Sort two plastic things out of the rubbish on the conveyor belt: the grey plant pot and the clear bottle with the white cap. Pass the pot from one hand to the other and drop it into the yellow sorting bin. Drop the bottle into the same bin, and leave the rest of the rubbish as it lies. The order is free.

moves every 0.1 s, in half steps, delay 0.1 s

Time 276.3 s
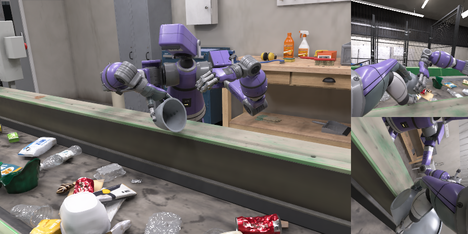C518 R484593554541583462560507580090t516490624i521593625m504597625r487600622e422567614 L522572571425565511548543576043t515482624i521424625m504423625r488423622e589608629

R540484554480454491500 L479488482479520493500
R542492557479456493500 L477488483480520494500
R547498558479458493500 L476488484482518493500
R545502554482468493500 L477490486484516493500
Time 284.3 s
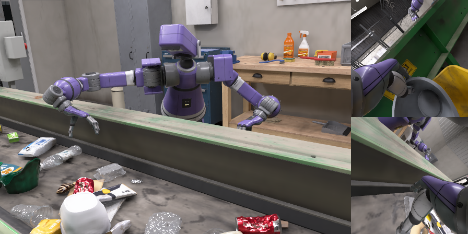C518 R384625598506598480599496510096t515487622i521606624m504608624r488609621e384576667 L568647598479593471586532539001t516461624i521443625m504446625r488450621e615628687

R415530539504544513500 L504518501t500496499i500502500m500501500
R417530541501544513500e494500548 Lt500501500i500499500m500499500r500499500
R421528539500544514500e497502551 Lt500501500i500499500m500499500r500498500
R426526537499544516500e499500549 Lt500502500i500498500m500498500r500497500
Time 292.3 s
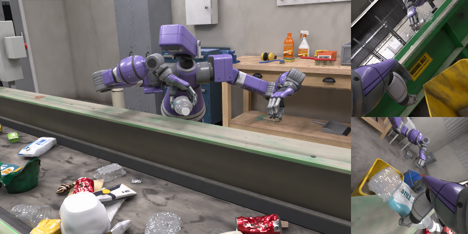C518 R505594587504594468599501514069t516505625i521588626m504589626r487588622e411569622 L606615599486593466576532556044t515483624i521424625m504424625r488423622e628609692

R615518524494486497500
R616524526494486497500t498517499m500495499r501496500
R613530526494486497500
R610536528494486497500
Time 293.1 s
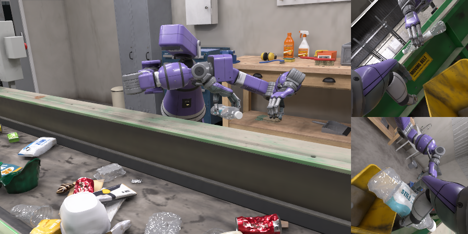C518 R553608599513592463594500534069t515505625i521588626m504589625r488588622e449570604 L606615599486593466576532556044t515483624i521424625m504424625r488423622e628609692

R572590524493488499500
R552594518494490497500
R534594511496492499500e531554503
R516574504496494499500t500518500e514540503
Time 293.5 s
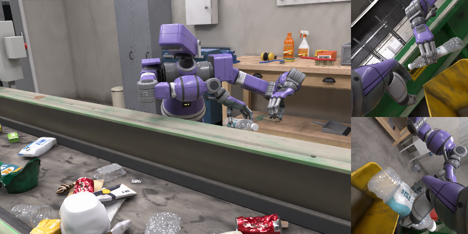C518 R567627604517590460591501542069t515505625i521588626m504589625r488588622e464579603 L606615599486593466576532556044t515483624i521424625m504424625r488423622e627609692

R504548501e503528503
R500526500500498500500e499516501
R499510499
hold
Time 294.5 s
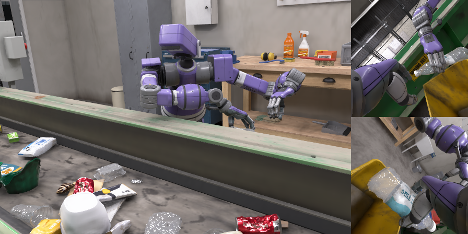C518 R569636604518590460590502544071t515503625i521589626m504590625r488588622e466586604 L606615599486593466576532556044t515483624i521424625m504424625r488423622e627609692

Rt500499500i500502500m500502500r500502500
Rt500497500i500504500m500504500r500504500
Rt500490499i500510500m500510500r500511500
Rt500492500
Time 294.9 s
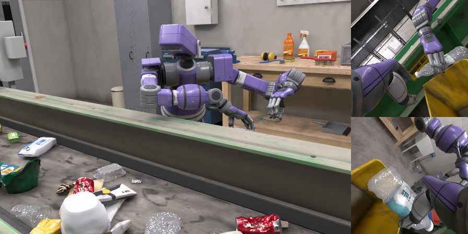C518 R569636604518590460590502544077t515501625i521592626m504593625r488591622e466586604 L606615599486593466576532556044t515483624i521424625m504424625r488423622e627609692

Rr500507500
Rm500501500
R500494500t500496499i500505499m500505500r500506500
R499486501
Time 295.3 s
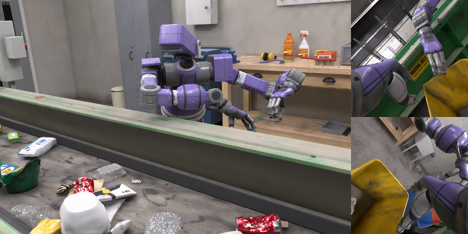C518 R569636604518590460590502544094t515492624i521601626m504601625r488601622e466586604 L606615599486593466576532556044t515483624i521424625m504424625r488423622e627609692

R494468503t500496499
R492450503
R490438504e492460497
R492438506e493458499
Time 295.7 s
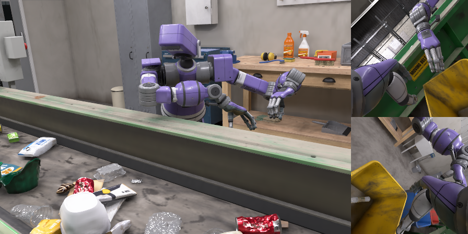C518 R567630604518590460590502544096t515488623i521605624m504606625r488607622e465582603 L606615599486593466576532556044t515483624i521424625m504424625r488423622e627609692

R490442504e490464499
R493450504e494472500
R494462503e494478500
R497474503
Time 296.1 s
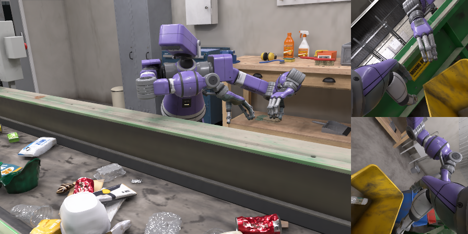C518 R566618606518590460590502544096t515488623i521606624m504606625r488607622e463575603 L606615599486593466576532556044t515483624i521424625m504424625r488423622e627609692

R499488501
hold
hold
hold
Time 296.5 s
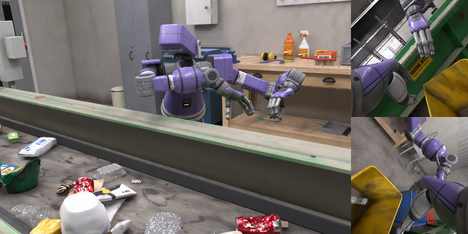C518 R565614606518590460590502544096t515488623i521606624m504606625r488607622e463573603 L606615599486593466576532556044t515483624i521424625m504424625r488423622e627609692

hold
hold
hold
hold
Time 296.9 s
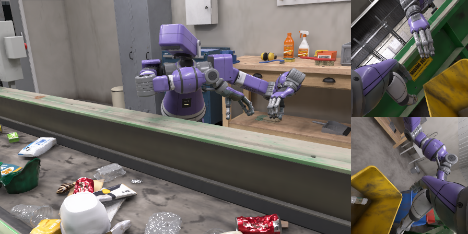C518 R565614606518590460590502544096t515488623i521606624m504606625r488607622e463573603 L606615599486593466576532556044t515483624i521424625m504424625r488423622e627609692

hold
hold
hold
hold
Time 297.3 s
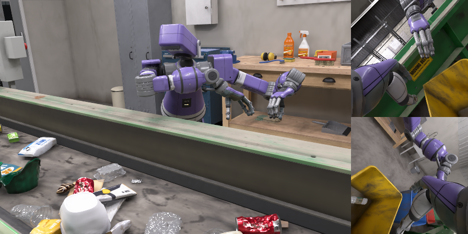C518 R565614606518590460590502544096t515488623i521606624m504606625r488607622e463573603 L606615599486593466576532556044t515483624i521424625m504424625r488423622e627609692

done
